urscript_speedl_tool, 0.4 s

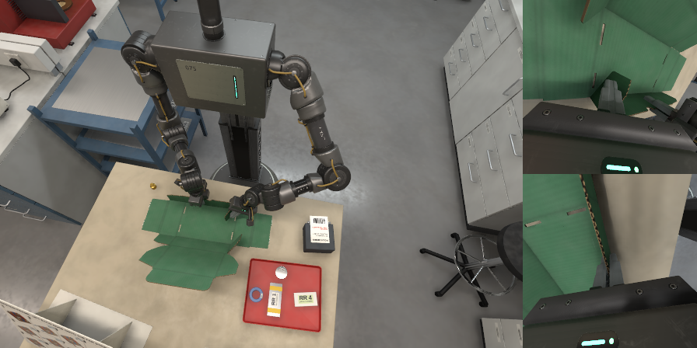R -265 1127 428, 0 100 -2, 14 2 99, 3. L -122 1120 362, -51 85 -10, -86 -50 12, 0. Base. Camera 2036, 0 89 45, 100 0 0

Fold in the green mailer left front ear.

speedl(in_tool([0.000, 0.000, 0.000, 0.00, 0.00, 0.00]), a=5) # right
rq_move(255) # right
speedl(in_tool([0.011, -0.031, -0.090, -0.09, 0.06, -0.01]), a=5) # left
rq_move(254) # left
set_base([0.000, 0.000, 0.000])
